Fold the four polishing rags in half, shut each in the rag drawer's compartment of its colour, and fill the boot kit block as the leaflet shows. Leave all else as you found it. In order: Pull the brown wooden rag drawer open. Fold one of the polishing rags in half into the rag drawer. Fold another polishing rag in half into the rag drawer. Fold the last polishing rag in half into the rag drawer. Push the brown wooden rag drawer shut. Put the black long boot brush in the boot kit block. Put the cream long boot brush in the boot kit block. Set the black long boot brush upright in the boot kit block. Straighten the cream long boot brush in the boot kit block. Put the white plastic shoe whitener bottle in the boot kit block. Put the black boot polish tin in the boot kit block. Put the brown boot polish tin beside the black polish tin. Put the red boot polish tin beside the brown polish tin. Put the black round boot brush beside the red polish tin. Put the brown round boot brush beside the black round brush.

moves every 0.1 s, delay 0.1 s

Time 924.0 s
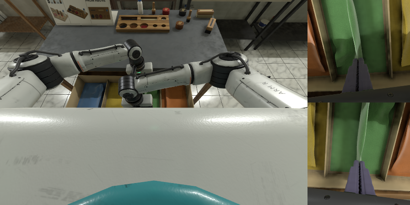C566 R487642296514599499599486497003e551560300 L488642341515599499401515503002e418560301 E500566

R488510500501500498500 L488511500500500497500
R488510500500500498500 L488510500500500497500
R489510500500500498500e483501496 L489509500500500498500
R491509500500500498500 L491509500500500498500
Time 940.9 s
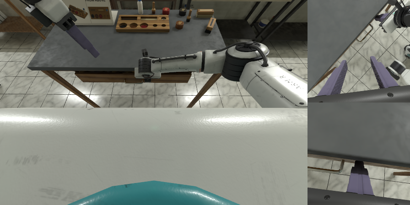C566 R495639356501588547600500496000e562554303 L441573340513598515574501433060e379531282 E500566

R502498494
R502496487
R503494483500500500514
R506490480499500500507
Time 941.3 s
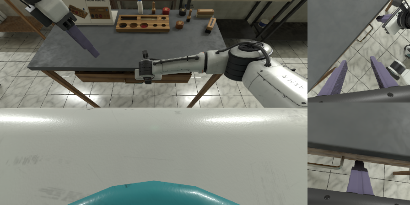C566 R496637351501588548600500497000e565553303 L441573340513598515574501433060e379531282 E500566

R509486479498500500509
R513481478497500500500e518486502
R517477479496500500513
R521474481495500499500
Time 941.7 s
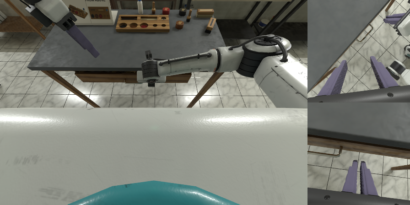C566 R501629341501590544600501497017e573548303 L441573340513598515574501433060e379531282 E500566

R523472484495500499509
R524470487495500500500
R525469489494500500508e527478496
R526469489494501500500
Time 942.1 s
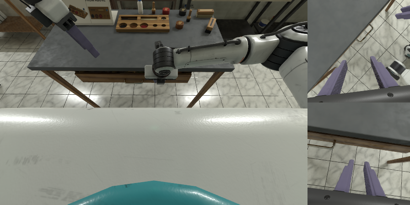C566 R512616334500593538600501497034e585540301 L441573340513598515574501433060e379530282 E500566

R527470488494502500506
R530473489494503500500
R532475489494504500506
R533477490495505500500
